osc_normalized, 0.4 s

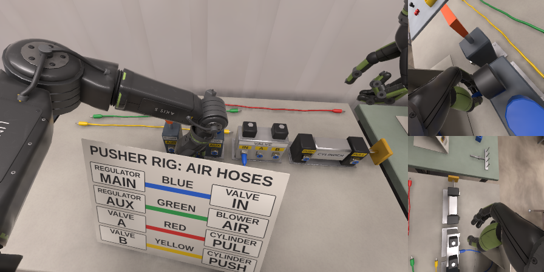R 425 -332 331, 30 36 -88, -58 -67 -47, 25, tips 16 26 124, 23 67 125, 6 67 125, -10 40 66, -21 39 60. L 428 9 57, -2 -31 -95, -11 -95 31, 10, tips 14 -36 124, 23 -60 126, 6 -60 125, -10 -43 56, -22 -42 51. Base. Camera 98 -4 601, 61 -1 -79, -2 -100 0

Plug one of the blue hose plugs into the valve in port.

[-0.002, 0.001, 0.001, 0.000, 0.000, 0.000, 0.47, 0.000, 0.000, 0.000, 0.000, 0.000, 0.000, 0.000, 0.000, 0.000, 0.000, 0.000, 0.000, 0.000, 0.000, 0.000, 0.027, 0.001, 0.000, 0.000, 0.000, 0.000, 1.00, 0.000, 0.000, 0.000, 0.000, 0.000, 0.000, 0.000, 0.000, 0.000, 0.000, 0.000, 0.000, 0.000, 0.000, 0.000, 0.000, 0.000, 0.000]
